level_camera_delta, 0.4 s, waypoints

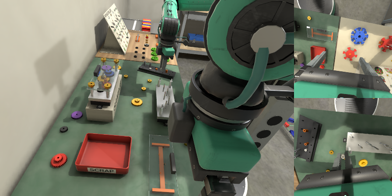R 125 415 792, 0 100 0, 24 0 -97, 12. L 87 232 133, 0 100 0, -2 0 -100, 110. Base. Camera 552, 6 62 78, 99 -10 0

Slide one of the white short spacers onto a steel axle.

R515508358499462500488 L500500500500500500500 B500500500
